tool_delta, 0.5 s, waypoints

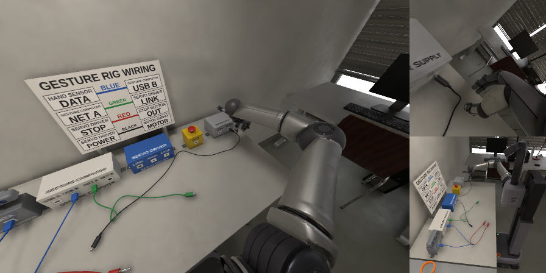R 185 465 540, -3 100 4, 86 0 52, 29, tips 12 18 104, 20 60 106, 6 60 105, -9 34 55. Base. Camera 559, 0 69 72, 100 0 0

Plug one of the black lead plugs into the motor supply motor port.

R557500528500500500498t501501500i500499500m500499500r500500500 B500500500
